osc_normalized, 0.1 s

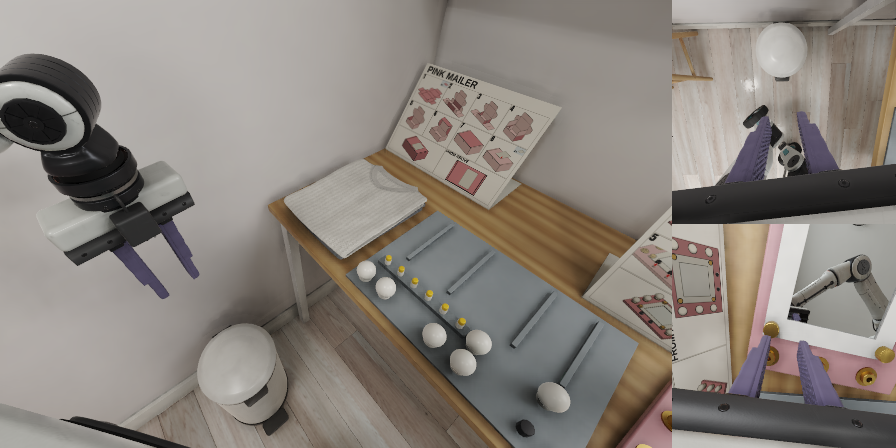R 381 -576 80, 0 0 -100, -75 66 -1, 36. L 319 303 224, 0 0 -100, 86 -51 0, 36. Base. Camera 148 19 585, 67 16 -73, 23 -97 0

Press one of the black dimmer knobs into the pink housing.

[-0.026, 0.069, -0.002, 0.012, 0.003, 0.106, 0.44, 0.000, 0.000, 0.000, 0.000, 0.000, 0.000, 0.44, 0.000, 0.000, 0.000]
